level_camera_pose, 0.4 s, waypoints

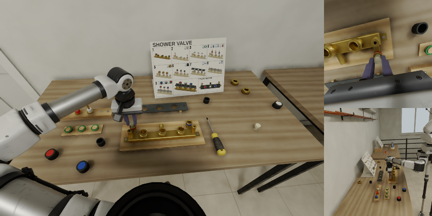R -133 489 373, 0 100 0, -99 0 -11, 20. Base. Head -6 47. Camera 562, 0 73 68, 100 0 0
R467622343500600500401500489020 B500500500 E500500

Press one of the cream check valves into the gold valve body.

R467624343500600500401500489010
